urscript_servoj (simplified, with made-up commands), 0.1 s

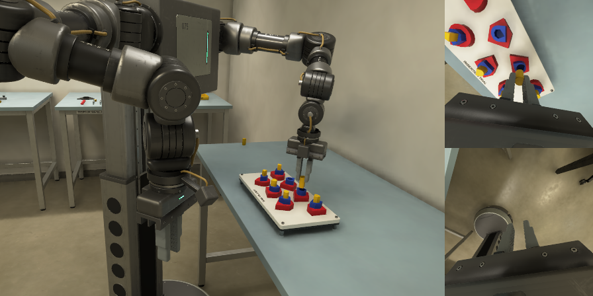R joints 84 78 -102 122 -75 -11 135, 345 -477 1006, 0 0 -100, -4 -100 0, 20. L joints 87 9 -113 95 -67 -4 80, 479 80 964, -1 0 -100, 100 -9 -1, 16. Torso joints 887. Base. Camera 614 -898 1357, -37 88 -31, 91 40 4
right: servoj([1.4595, 1.3660, -1.7761, 2.1291, -1.3147, -0.1848, 2.3529])
right: rq_move(208)
left: servoj([1.5265, 0.1583, -1.9762, 1.6615, -1.1644, -0.0739, 1.4040])
left: rq_move(218)
set_torso([0.887])
set_base([0.000, 0.000, 0.0000])

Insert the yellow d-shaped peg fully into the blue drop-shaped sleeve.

right: servoj([1.4571, 1.3651, -1.7773, 2.1276, -1.3118, -0.1868, 2.3520])
left: servoj([1.5241, 0.1598, -1.9831, 1.6595, -1.1570, -0.0762, 1.4012])
left: rq_move(227)
set_torso([0.888])
set_base([0.000, 0.000, 0.0004])
